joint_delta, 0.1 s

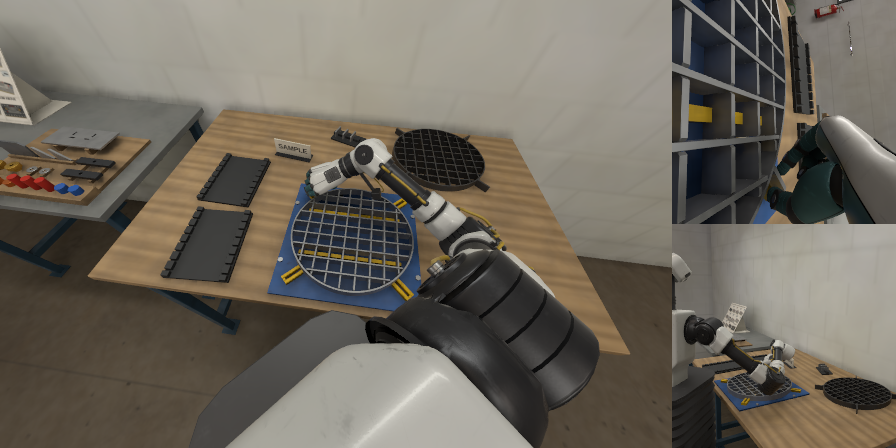R joints 10 50 108 88 -65 -90, 499 -314 35, 61 8 -79, -1 100 9, 6, tips 15 32 124, 15 62 126, 7 44 71, -10 41 62, -22 40 56. Torso joints 316. Base. Head -38 52. Camera 77 -51 556, 44 -38 -82, -62 -79 3

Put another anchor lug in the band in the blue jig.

R499500502499501502499t500500500i500499500m500500502r500500502l501498504 B500500500
